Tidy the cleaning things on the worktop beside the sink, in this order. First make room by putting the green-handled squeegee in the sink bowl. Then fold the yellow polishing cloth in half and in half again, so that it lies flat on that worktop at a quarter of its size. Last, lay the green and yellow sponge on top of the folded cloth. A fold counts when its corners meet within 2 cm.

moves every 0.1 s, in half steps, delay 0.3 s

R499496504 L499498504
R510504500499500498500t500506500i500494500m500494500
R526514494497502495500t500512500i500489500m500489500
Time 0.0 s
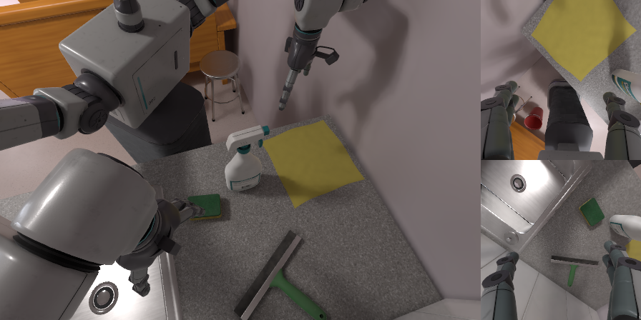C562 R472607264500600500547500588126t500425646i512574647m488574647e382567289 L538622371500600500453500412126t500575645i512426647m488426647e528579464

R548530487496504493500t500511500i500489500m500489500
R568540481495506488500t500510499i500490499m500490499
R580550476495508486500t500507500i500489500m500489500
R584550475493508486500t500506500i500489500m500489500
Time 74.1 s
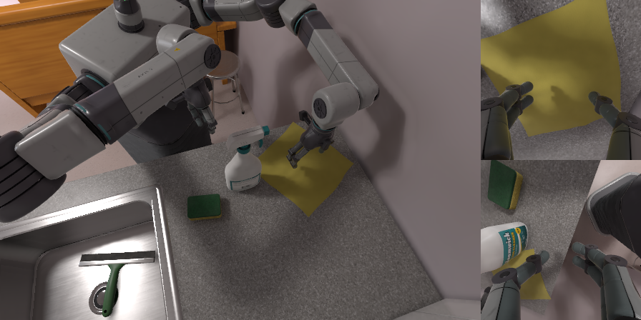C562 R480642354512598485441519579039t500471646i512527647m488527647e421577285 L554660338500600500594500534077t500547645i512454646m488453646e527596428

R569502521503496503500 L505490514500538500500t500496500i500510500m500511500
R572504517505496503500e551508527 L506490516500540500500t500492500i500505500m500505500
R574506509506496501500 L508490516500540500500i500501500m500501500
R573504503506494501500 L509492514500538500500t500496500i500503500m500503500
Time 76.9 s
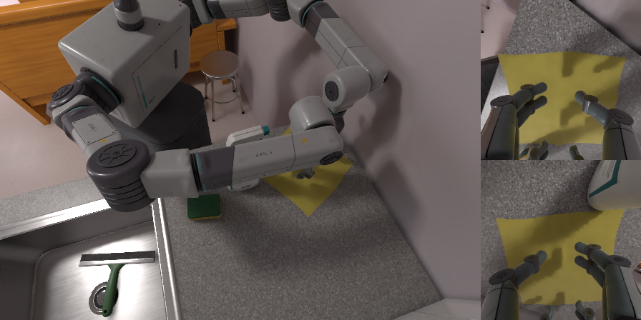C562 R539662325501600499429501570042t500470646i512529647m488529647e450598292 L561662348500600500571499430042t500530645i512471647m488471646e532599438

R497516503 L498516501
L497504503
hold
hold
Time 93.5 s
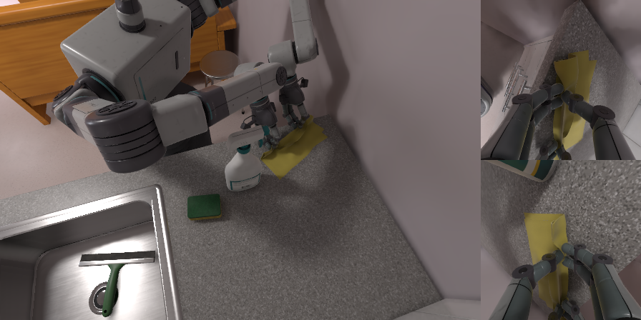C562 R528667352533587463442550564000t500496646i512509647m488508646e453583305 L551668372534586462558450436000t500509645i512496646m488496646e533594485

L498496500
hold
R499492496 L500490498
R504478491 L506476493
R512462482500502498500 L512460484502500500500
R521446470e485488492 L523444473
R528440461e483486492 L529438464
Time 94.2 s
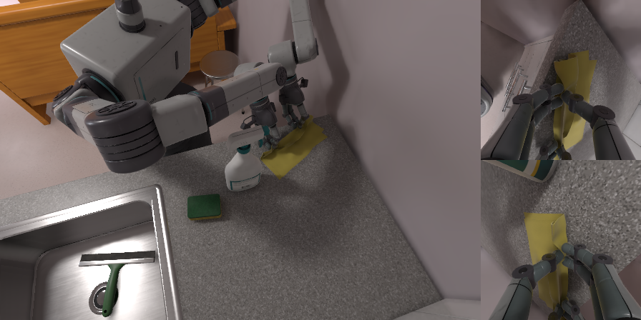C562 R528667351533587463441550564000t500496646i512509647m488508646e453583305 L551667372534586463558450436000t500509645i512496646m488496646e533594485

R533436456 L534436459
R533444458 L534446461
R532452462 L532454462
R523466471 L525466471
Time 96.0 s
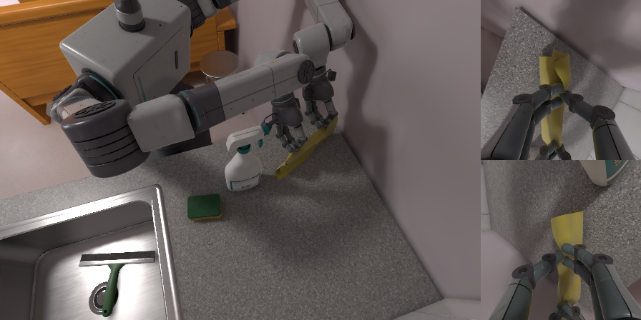C562 R541647337534587463442550565000t500496646i512509647m488508646e448580302 L564647358533587463558450435000t500509645i512496646m488496646e533590473

R485504513 L486504515498500500500
R473512528 L472512530
R461528542 L461528544
R456542547 L457542549e498510536
R452556548500500502500 L455554549e498512536
R454558545 L456556545e498512536
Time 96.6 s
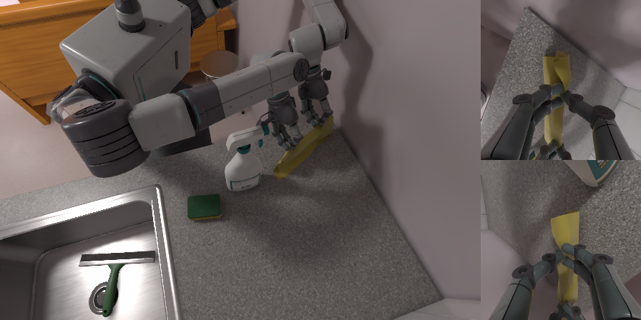C562 R537649341534587463442550565000t500496646i512509647m488508646e448579302 L560649362533586462558450436000t500509645i512496646m488496646e533590476

R462552538500500500500 L462552540
R465546533 L467548535
R474534523e515506514 L476534523
R482524514 L484524515
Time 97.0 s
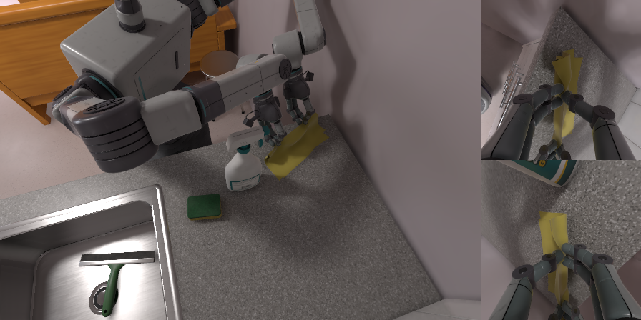C562 R528662351534587463442550564000t500496646i512509647m488508646e451581304 L551662372534586462558449436000t500509645i512496646m488496646e532593487

L492508506
L495502503
hold
hold
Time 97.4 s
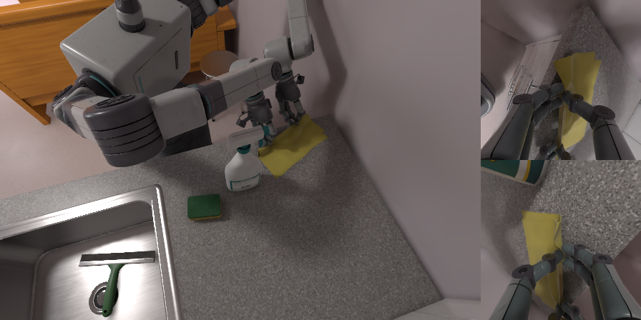C562 R525668355534586463442550564000t500496646i512509647m488508646e453581307 L548668376533586462558450436000t500509645i512496646m488496646e532594489

R496498499
Lt500496498i500500499m500500499
Lt500519502i500477503m500477503
Lt500538502i500463503m500459503
Lt500543501i500459501m500455501
Lm500466498
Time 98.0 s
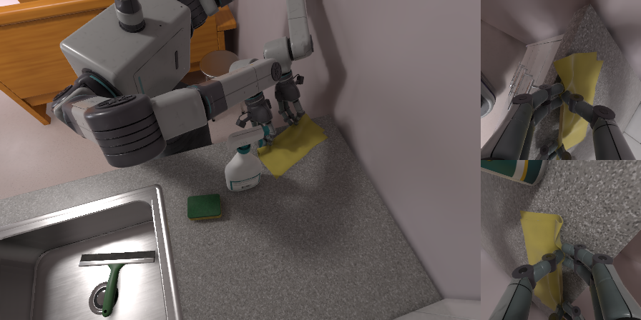C562 R525668355533587463442550564000t500496646i512509647m488508646e453582306 L548668376533587462558450436001t500511645i512493646m488493646e532594489

Lt500515498i500481497m500467497
Li500490498m500486498
Lm500496499
Lm500502501
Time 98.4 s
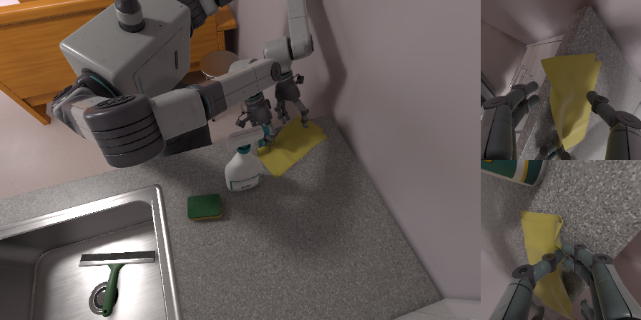C562 R524668355533587463442550564000t500496646i512509647m488508646e453582306 L548668376533587463558450436084t500552646i512453648m488450647e532595489

hold
hold
hold
hold
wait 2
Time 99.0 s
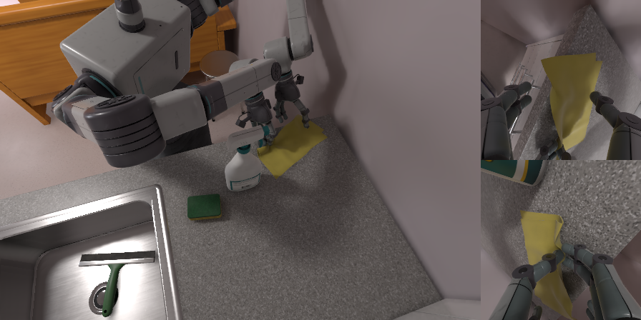C562 R524668355533587463442550564000t500496646i512509647m488508646e453582306 L548668376533586462558450436090t500554645i512448646m488447647e532594489

hold
L495482503
L495464505
L501452494503496505500
L512452476509490513500
L524460452514484520500
L532474436517480525500
L534484428519478525500e512494382
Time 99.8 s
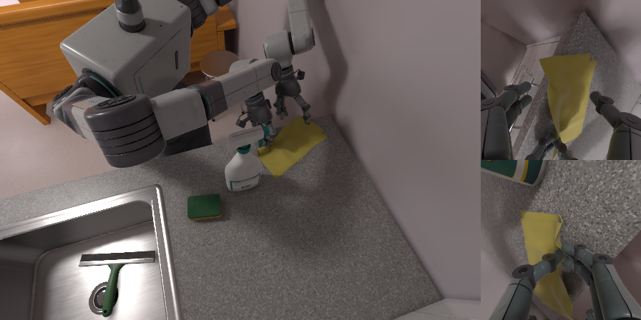C562 R524668355533587463442550564000t500496646i512509647m488508646e453582306 L548662376533587463559451436090t500554645i512447646m488447647e531593490

L533484430517476525500e505498384
L524486442513472522500
L516492457510468519500
L509496471505466514500
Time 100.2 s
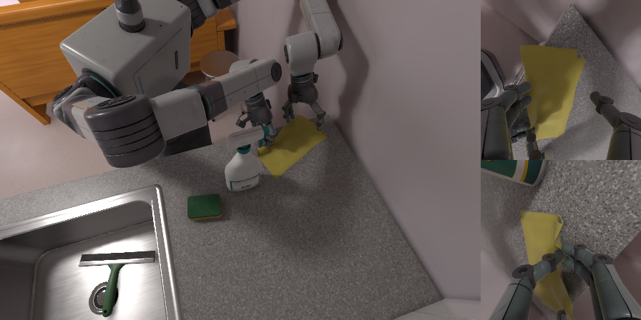C562 R525668355533587463442550564000t500496646i512509647m488508646e453582306 L555656363520596480576472441090t500554645i512447646m488447647e534590465

L503500486502462509500
L499502496501462506500
L497502497501462506500
L497502497501462506500
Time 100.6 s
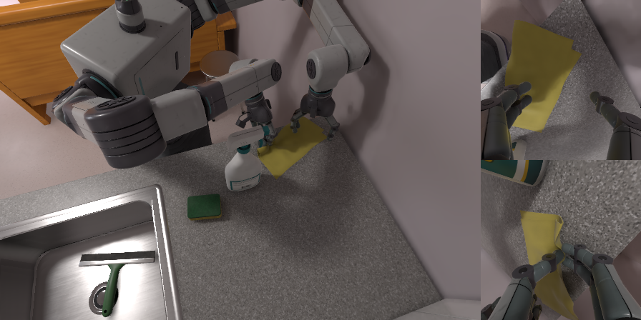C562 R524668355533587463442550564000t500496646i512509647m488508646e453582306 L558656355511599489590486459090t500554645i512447646m488447647e533591453

L497502497501462504500
L497504497501460504500
L495504497501460506500
L494502499499462506500
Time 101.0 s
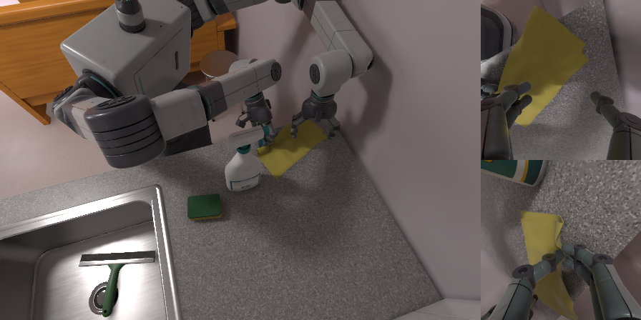C562 R524668355533587463442550564000t500496646i512509647m488508646e453582306 L558657354509599493598490485090t500554645i512447646m488447647e533592450

L496502499499462506500
L497502497501462506500
L497504497501462506500
L497504497501462506500
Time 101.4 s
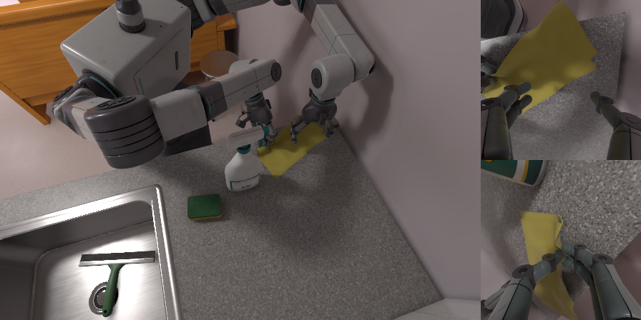C562 R524668355533587463442550564000t500496646i512509647m488508646e453582306 L558658354506600495599494514090t500554645i512447646m488447647e532592448

L497502497501462506500
L497502497501460506500e496502483
L496502499501460506500
L496500499501462506500
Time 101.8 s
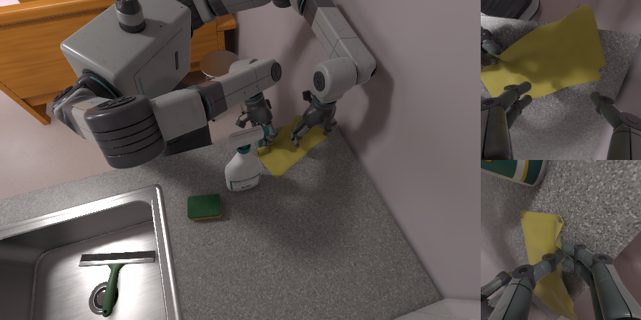C562 R524668355533587463442550564000t500496646i512509647m488508646e453582306 L557659353503600496592499540090t500554645i512447646m488447647e532593446

L494504499501464506500
L497502497499470504500
L499500498499476504500
L498498501500486502500
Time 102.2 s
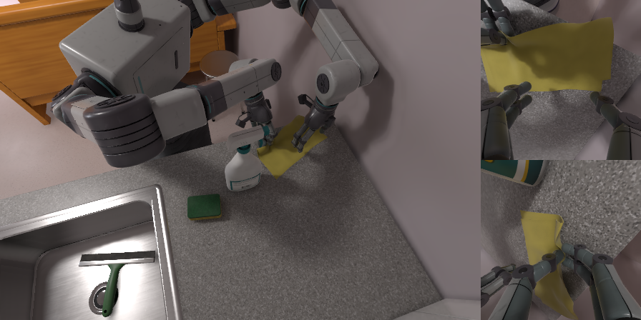C562 R524668355534587463442550564000t500496646i512509647m488508646e453581307 L557660353499600497579502561090t500554645i512447646m488447647e532592445

L498498501
hold
hold
hold
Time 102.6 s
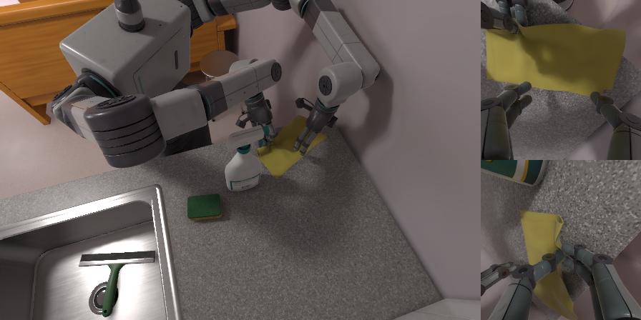C562 R524668355533587463442550564000t500496646i512509647m488508646e453581307 L557661352497600497567504574090t500554645i512447646m488447647e532593445

hold
hold
L496496501
hold
L496498499
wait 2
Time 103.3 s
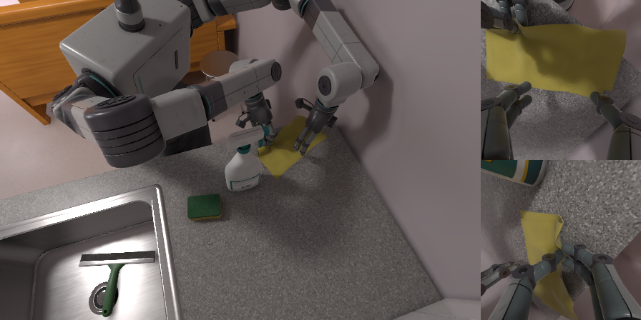C562 R524668355533587463442550564000t500496646i512509647m488508646e453581307 L557661352497600497567504574090t500554645i512447646m488447647e532593445

L498496501t500501500i500498500m500499500
Lt500511499i500489499m500489499
Lt500527494i500475495m500472494
Lt500540485i500460487m500463488
Lt500537482i500462484m500465485
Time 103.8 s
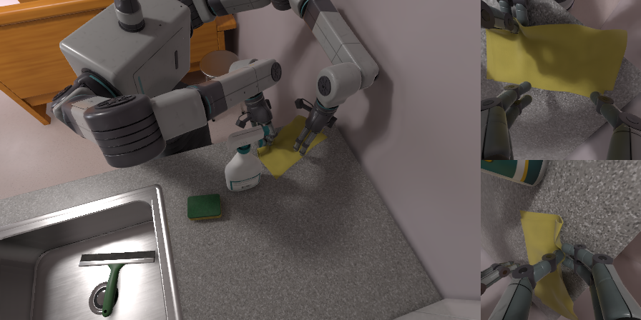C562 R524668355533587463442550564000t500496646i512509647m488508646e453581307 L557661352497600497567504574095t500556645i512445646m488445647e532593444

Lt500523486i500476488m500476487
Lt500511492i500487492m500486491
Lt500506494m500493495
Lt500504496i500497498
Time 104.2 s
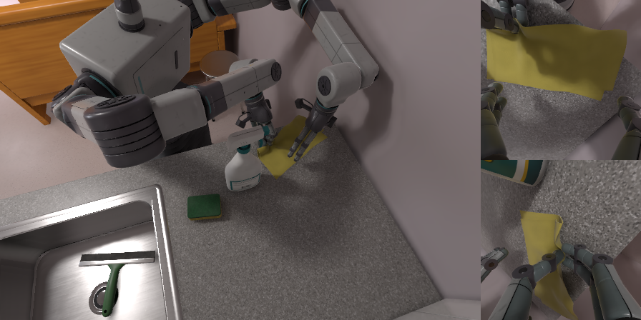C562 R524668355533587463442550564000t500496646i512509647m488508646e453581307 L557661352497600497567504574126t500595632i512403633m488405633e532593444

Lt500502497
L498500501
L497516503t500501499
L497534503
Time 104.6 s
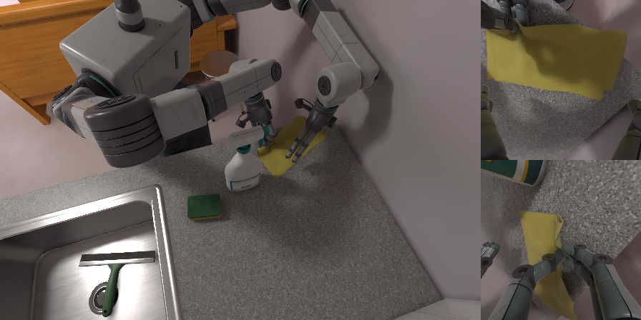C562 R524668355533587463442550564000t500496646i512509647m488508646e453581307 L557661352497600497567504574126t500601626i512398629m488398629e532593444

L497544503
L497542503
L497536503
L497528503
